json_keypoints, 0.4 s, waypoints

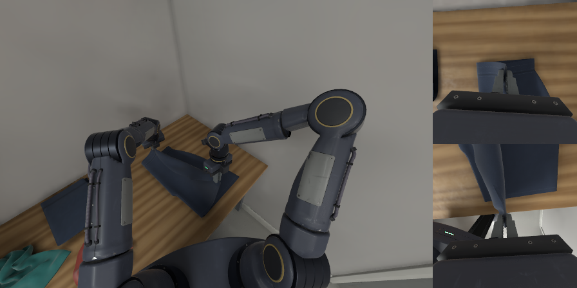R 391 -92 995, -14 7 -99, 50 -85 -13, 6. L 705 199 913, 30 20 -93, 46 -89 -4, 6. Base. Head -12 48. Camera 51 -17 1602, 65 -14 -74, -21 -98 0
{"right": {"points": [408.0, -101.1, 1113.3, 384.3, -81.3, 996.6, 397.5, -103.7, 993.1]}, "left": {"points": [667.9, 176.0, 1025.0, 710.4, 187.8, 912.7, 698.6, 211.0, 913.7]}, "base": [0.0, 0.0, 0.000], "head": [-0.210, 0.838]}

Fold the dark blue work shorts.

{"right": {"points": [434.0, -135.5, 1076.8, 407.3, -111.9, 961.4, 421.3, -134.4, 956.7]}, "left": {"points": [676.0, 162.8, 1007.7, 719.0, 177.3, 895.8, 706.8, 200.8, 897.3]}, "head": [-0.211, 0.840]}
